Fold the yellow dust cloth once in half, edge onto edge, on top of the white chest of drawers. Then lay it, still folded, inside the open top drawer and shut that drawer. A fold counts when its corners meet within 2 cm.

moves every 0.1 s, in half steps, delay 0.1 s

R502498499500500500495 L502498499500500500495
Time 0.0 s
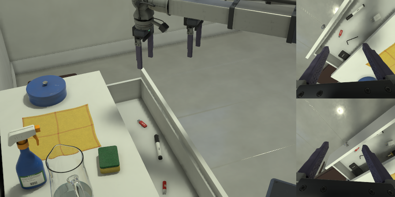C537 R542699583500600500457500410080e567636579 L495699564500600500457500410080e518636553

R490498503498502504500 L501498489498502504500
R469496510496506511486 L501496470496506511486
R443494516492512519500 L501494448492512522500
R423492520489516527493 L500492430489516527484
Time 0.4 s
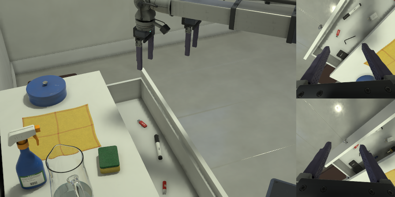C537 R538698584495600498454496411066e566636581 L495698560495600498454496411072e519636551

R412488519486518533500 L496486423487518531500
R409482515486520533500 L492482424484520531500
R412476510484520531500 L485476429483518532500
R416472505481518531500 L479472437481518531500
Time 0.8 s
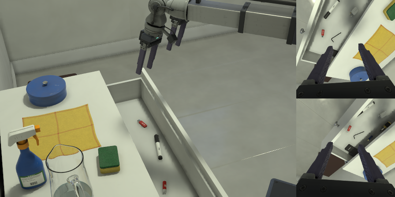C537 R520696588473596491446478419060e562636588 L493696545473596491446477419060e531636541

R416468499481516531500 L474468441481518531500
R415464495481516531500 L474464444480518529500
R414460490479518531500 L471460443479516531500
R415454485479516531500 L468456446479516531500
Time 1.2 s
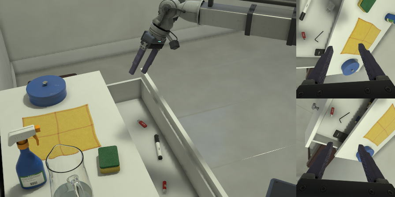C537 R502690588452586484444456430060e557636592 L488690533452586484443456431060e540636534

R414450480479516531500 L465450448477514529500
R413448476477514529500 L466448450477514529500
R412444472476514528500 L465444454476514528500
R411440467475512529500 L462440454475512529500
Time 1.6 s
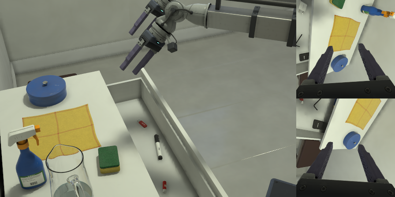C537 R484681584434572478448435445060e551636593 L480681522434572478448435445060e545636528

R413436460475512529500 L457436458473512530500
R412436456473512530500 L457436460473512530500
R412434450475510529500 L454434463473510527500
R415432451473508527500 L452432467473508527500
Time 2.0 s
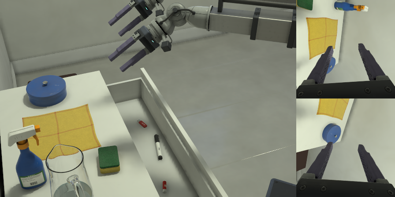C537 R465669576419552473459417463060e541636589 L471669514419552473459417463060e545636523

R419430445473508527500 L450432471473508527500
R420430444473508527500 L450432474475506526500
R423430442475506526500 L448432475475504526500
R425430440474504524500 L447430479475504526500
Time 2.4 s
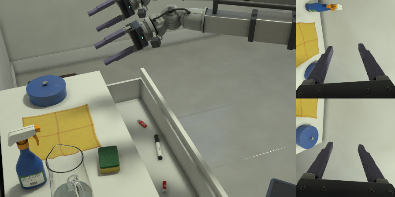C537 R447656565410531470473406481060e530636582 L460656508410532470473406481060e541636520

R438440447478502521500 L453440487477504522500
R454454457483502517500 L464452491483502517500
R475470476490502510500 L481470495490500510500
L495484497
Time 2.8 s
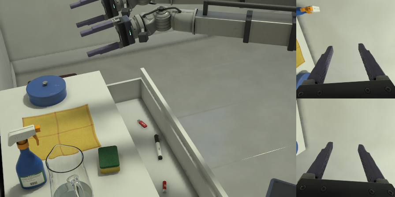C537 R435646555406515469485401495060e519636574 L451646505406515468486401494060e534636519

R502492499
hold
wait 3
R504494502 L504496502
hold
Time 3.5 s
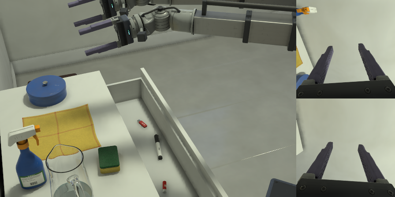C537 R434645554406514469487401495060e518636572 L450645505406514468487401495060e533636518

R504496502 L504496502
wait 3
R503500500 L503500500
R503506500e500512500 L503506500e502512499
R503516500e500522500 L503516500e502522499
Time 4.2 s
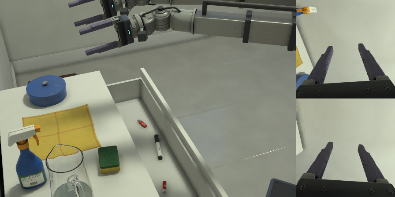C537 R435645555406514469487401495060e518636573 L450645505406514468487401495060e533636519

R503526500e500532500 L503526500e502532499
R503532500e500536500 L503532500e502536499
R503538500e500540500 L503538500e502540499
R503544500e498544501 L503544500e500544497
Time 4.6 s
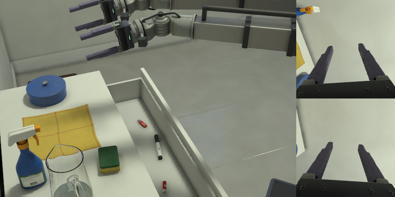C537 R435650555406514469487401495060e519641573 L450650505406514468487401495060e533641519

R503552500e498546501 L503552500e499546498
R503552500e498548501 L503552500e499548498
R503552500e498546501 L501552502e499546498
R503548500e498546501 L501548502e500546500
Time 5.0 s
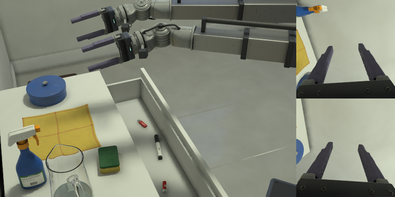C537 R435660555406515469486401495060e519651573 L450660505406515468486401495060e533651518

R503548500498500504500e498546501 L503548500498500504500e500546500
R503548500e498546501 L503548500e502546499
R503546500e498546501 L503546500e502546499
R501550502e498548501 L503550500e500548500
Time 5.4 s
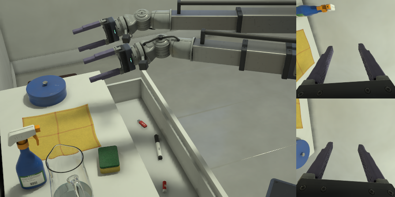C537 R435670555406515469486401495060e519661573 L450670505406515468486401495060e533661518

R501550502e498546501 L503552500e502546499
R503552500e498546501 L503552500e500546500
R503548500e500548500 L503546500e500548500
R503546500e500546500 L503546500e500546500
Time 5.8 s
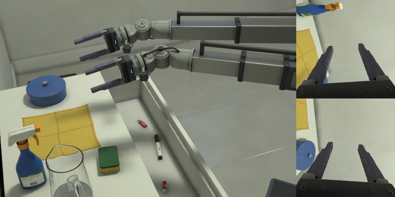C537 R435681555406515469485401495060e518671573 L450681505406515468486401495060e533671518

R503548500e498546501 L501548502e500546500
R503548500e498546501 L501550502e500546500
R503550500e498546501 L503550500e500546500
R501548502e498546501 L503548500e502546499
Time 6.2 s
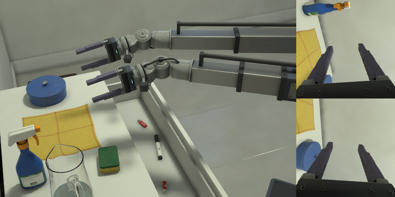C537 R435690555406515469486401495060e519681573 L450690505406515468486401495060e533681518

R501548502e498546501 L503546500e502546499
R503548500e498548501 L503548500e500548500
R503550500e500546500 L503550500e500546500
R503548500e500546500 L501548502e500546500
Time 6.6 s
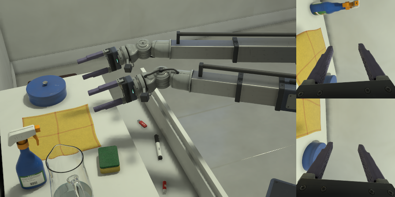C537 R435700555406515469486401495060e518691573 L450700505406515468486401495060e533691518

R502548499e498546501 L501548502e500546500
R503550500e498546501 L501550502e500546500
R503548500e498546501 L503550500e502546499
R501546502e498546501 L503548500e502546499
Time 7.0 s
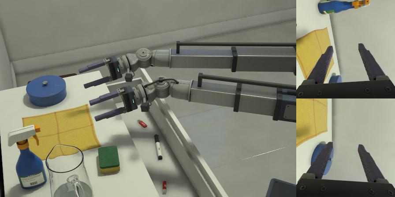C537 R435711555406515469486401495060e518701573 L450710505406515468486401495060e533701519

R501546502e498546501 L503546500e502546499
R501548502e498546501 L503546500e502546499
R503544500e500546500 L503544500e502546499
R503538500e500546500 L503538500e502546499
